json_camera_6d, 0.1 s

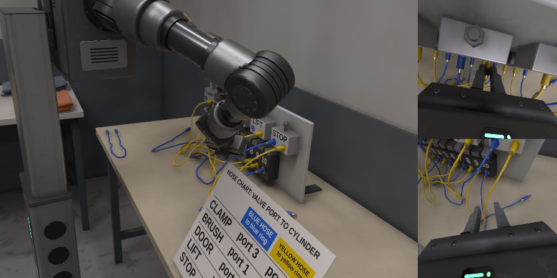R 81 52 1201, 33 44 84, 87 21 -45, 30. L 109 -72 1510, 32 81 50, 41 35 -84, 14. Base. Camera 687, 3 -93 -37
{"right": {"position": [0.081, 0.052, 1.201], "rotation": [0.369, -0.875, 0.313, 0.869, 0.205, -0.451], "gripper": 0.030}, "left": {"position": [0.109, -0.072, 1.510], "rotation": [0.853, -0.472, 0.223, 0.414, 0.351, -0.840], "gripper": 0.014}, "base": [0.000, 0.000, 0.000]}

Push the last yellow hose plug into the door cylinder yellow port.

{"right": {"position": [0.084, 0.053, 1.202], "rotation": [0.371, -0.874, 0.314, 0.869, 0.207, -0.450], "gripper": 0.030}, "left": {"position": [0.119, -0.072, 1.515], "rotation": [0.851, -0.478, 0.220, 0.414, 0.350, -0.841], "gripper": 0.000}, "base": [0.000, 0.000, 0.000]}
